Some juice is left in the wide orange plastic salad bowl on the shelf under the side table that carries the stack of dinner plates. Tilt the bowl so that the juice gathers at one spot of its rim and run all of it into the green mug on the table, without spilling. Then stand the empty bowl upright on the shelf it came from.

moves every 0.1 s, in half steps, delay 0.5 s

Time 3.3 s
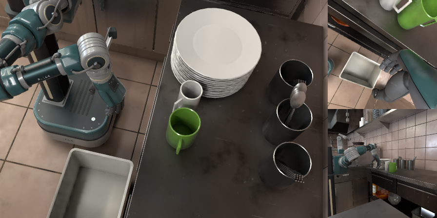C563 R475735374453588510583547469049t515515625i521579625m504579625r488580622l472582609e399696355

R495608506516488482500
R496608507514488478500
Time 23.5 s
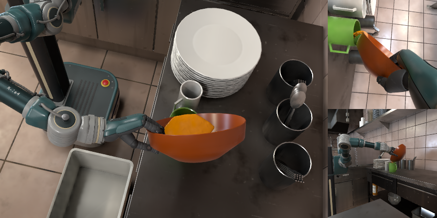C563 R514702323572547450566475571000t516545623i521557624m505558625r487558621l472564608e394671370

R496490510487502497500e490512496
R496490510487500497500e490514496
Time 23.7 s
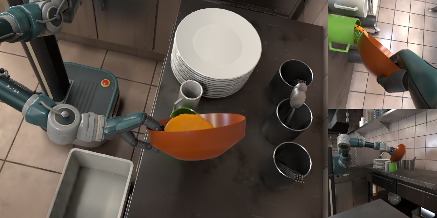C563 R514701324573544448566478572000t516545623i521557624m505558625r487558621l472564608e393671370

R496490510488500495500e490514496
R496490510488500495500e490514496
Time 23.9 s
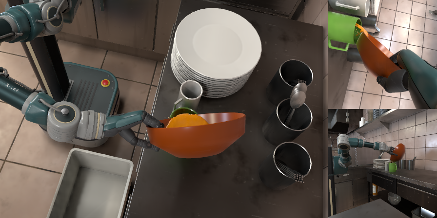C563 R514700324573541446565481573000t516545623i521557624m505558625r487558621l472564608e392672370

R496490510488500495500e490514496
R498490511487500497500e491512498
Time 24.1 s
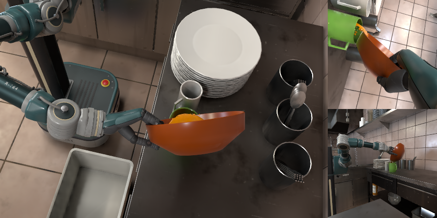C563 R513699325573538444565484574000t516545623i521557624m504558625r487558621l472564608e391672371

R498492511488500495500e491512498
R498490511488500495500e490514496
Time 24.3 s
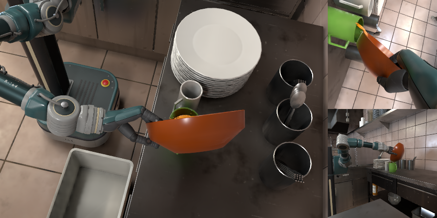C563 R513698326573535442565487575000t515545623i521557624m503558625r487558621l472564608e390672371

R497492513487500497500e488516495
R497492513487500497500e491516495
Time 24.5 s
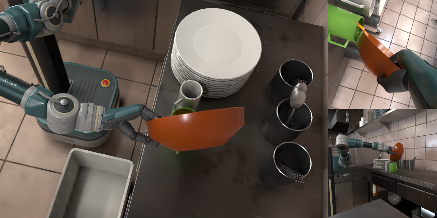C563 R513697326574532440565490575000t515545623i521557624m503558625r487558621l472564608e389673371

R498492511488500495500e490516496
R497492513488500495500e490516496
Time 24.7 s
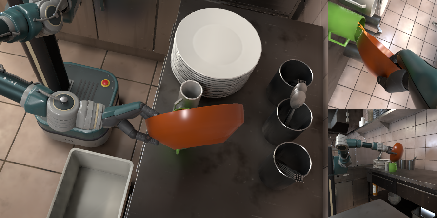C563 R513697327574528439565493576000t515545623i521557624m503558625r487558621l472564608e388673371

R496490517483500496500e487518497
R494490522480500496500e484520497
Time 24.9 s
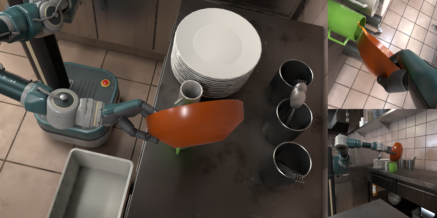C563 R513696328574525438565496576000t515545623i521557624m503558625r487558621l472564608e388674372

R496490523478500494500e487520497
R497490521478500494500e487520497
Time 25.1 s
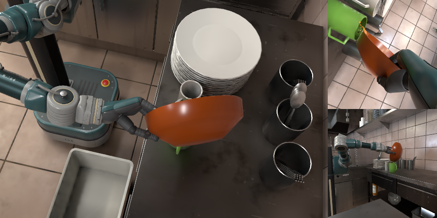C563 R513695329574521437565499576000t515545623i521557624m503558625r487558621l472564608e387675372

R497490521480500496500i500488496m501491496e487520497
R496492523480500496500e488522495
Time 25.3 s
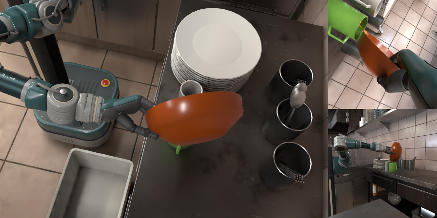C563 R513694330574518436565502576000t515545623i521557624m503558625r487558621l472564608e386675372

R496492523478500494500e488524495
R496492523478500494500e488524495
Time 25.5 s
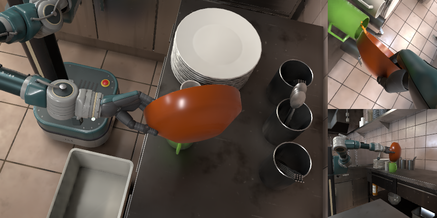C563 R512693332575512434565508576000t515545623i521557624m503559625r487558621l472564608e384677372

R496494523480500496500e488522495
R497496521480500496500e490522494
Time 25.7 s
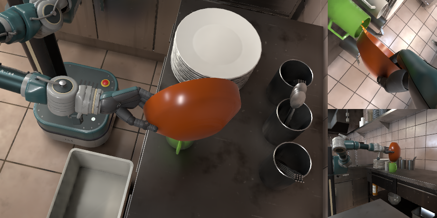C563 R512692334575505434565513575000t515545623i521557624m503559625r487558621l472564608e383678372

R498496514e494518495
Re497512495
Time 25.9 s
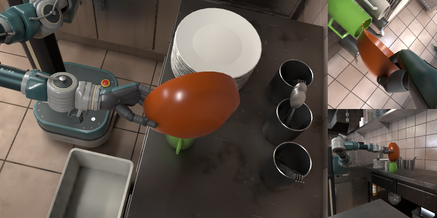C563 R512692336575499434565518573000t515545623i522558624m504559625r487558621l472564608e382679372

hold
hold
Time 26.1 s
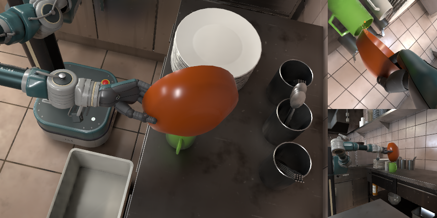C563 R511691339575493434566523572000t515545623i522557624m504559625r487558621l472564608e380681372

hold
hold
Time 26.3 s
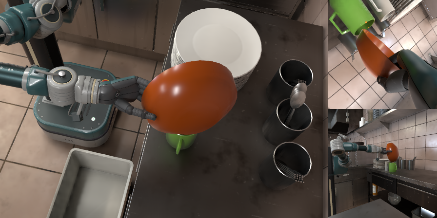C563 R511690341575488435566527570000t515545623i522558624m504559625r487558621l472563608e379682372

hold
hold
